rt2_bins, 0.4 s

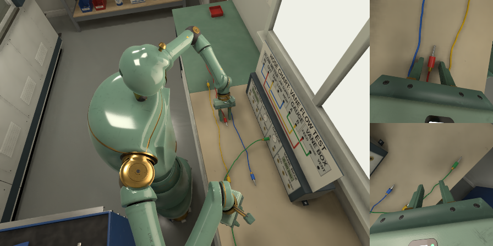R 414 -323 968, 38 -18 -91, -42 -91 0, 38. L 413 206 837, 10 -49 -86, -98 -19 0, 38. Base. Camera 284 -442 1813, -8 53 -84, 100 4 -8

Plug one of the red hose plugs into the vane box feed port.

0 128 128 128 128 128 128 166 128 128 128 128 128 128 249 128 128 128
